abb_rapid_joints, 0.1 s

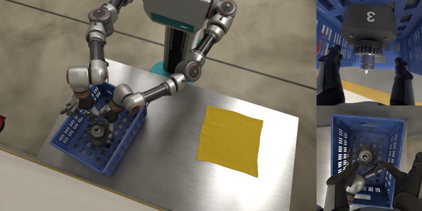R joints 102 2 -84 35 82 -86 120, 834 -142 271, 34 2 -94, 5 -100 -1, 49, tips 0 -34 145, 23 103 129, 0 33 146, -23 103 129. L joints 76 -7 -52 39 -142 50 104, 840 -114 139, 71 -34 -61, 43 90 0, 126, tips 0 75 145, 23 -74 147, 0 -74 147, -23 -102 129. Torso joints 705. Base. Camera 1025 258 1187, -36 -13 -92, -37 93 1
T_ROB_R: MoveAbsJ [101.8,2.2,-84.0,34.8,81.8,-85.6,119.6], vmax, fine, tool0;
T_ROB_R: g_MoveTo 48.7;
T_ROB_R: Set_thumb [0.0,-33.8,145.2];
T_ROB_R: Set_index [23.0,102.7,129.0];
T_ROB_R: Set_middle [0.0,32.6,146.2];
T_ROB_R: Set_ring [-23.0,102.7,129.0];
T_ROB_L: MoveAbsJ [75.6,-6.9,-51.6,38.7,-142.3,50.3,104.1], vmax, fine, tool0;
T_ROB_L: g_MoveTo 126.1;
T_ROB_L: Set_thumb [0.0,75.2,145.3];
T_ROB_L: Set_index [23.0,-73.6,147.1];
T_ROB_L: Set_middle [0.0,-74.1,146.7];
T_ROB_L: Set_ring [-23.0,-102.4,129.2];
Set_torso [705.1];
Set_base [0.0,0.0,0.0];

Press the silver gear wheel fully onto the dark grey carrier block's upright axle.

T_ROB_R: MoveAbsJ [105.4,-1.6,-84.9,24.3,84.4,-87.4,112.9], vmax, fine, tool0;
T_ROB_R: g_MoveTo 48.9;
T_ROB_R: Set_thumb [0.0,-33.7,145.3];
T_ROB_R: Set_index [23.0,102.9,128.7];
T_ROB_R: Set_middle [0.0,32.2,146.1];
T_ROB_R: Set_ring [-23.0,102.0,129.7];
T_ROB_L: MoveAbsJ [78.6,-7.0,-50.6,38.5,-140.9,53.2,103.5], vmax, fine, tool0;
T_ROB_L: g_MoveTo 126.0;
T_ROB_L: Set_thumb [0.0,75.5,146.1];
T_ROB_L: Set_index [23.0,-73.7,146.7];
T_ROB_L: Set_middle [0.0,-74.0,146.8];
T_ROB_L: Set_ring [-23.0,-102.2,129.0];
Set_torso [704.2];
Set_base [-0.1,0.0,0.0];
